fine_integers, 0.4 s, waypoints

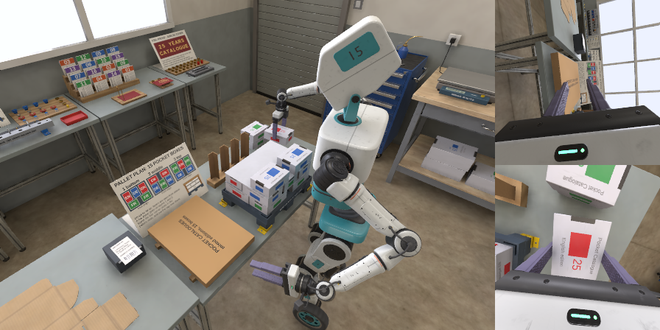R 505 -419 138, 0 0 -100, -5 -100 0, 111. L 200 490 156, 98 6 -18, 18 1 98, 46. Base. Camera -49 999 1122, 37 -67 -64, -88 -48 0
50493,-41888,13766,31373,-848,18,11068,19987,49016,15558,13077,13844,11613,4556,0,0,0

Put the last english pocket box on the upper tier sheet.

48660,-30607,25725,31362,-1557,-5,10064,19952,49058,15525,13066,13844,11609,4556,-3,4,3
